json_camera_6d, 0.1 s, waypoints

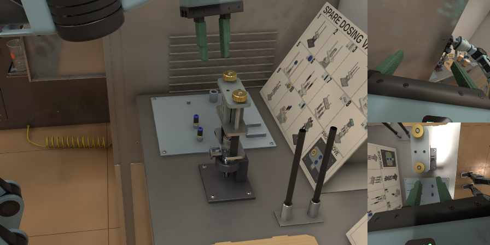R 60 -136 870, 9 94 33, -94 19 -30, 34. L -340 -619 1073, 90 35 -25, -40 46 -80, 110. Base. Camera 646, 2 -83 -56
{"right": {"position": [0.060, -0.136, 0.870], "rotation": [0.343, 0.285, -0.895, -0.935, 0.192, -0.298], "gripper": 0.034}, "left": {"position": [-0.340, -0.619, 1.073], "rotation": [0.169, -0.817, -0.551, -0.396, 0.456, -0.797], "gripper": 0.110}, "base": [0.000, 0.000, 0.000]}

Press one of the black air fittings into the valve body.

{"right": {"position": [0.044, -0.158, 0.912], "rotation": [0.653, 0.059, -0.755, -0.712, 0.387, -0.585], "gripper": 0.034}, "left": {"position": [-0.340, -0.619, 1.073], "rotation": [0.169, -0.817, -0.551, -0.397, 0.456, -0.797], "gripper": 0.110}, "base": [0.000, 0.000, 0.000]}
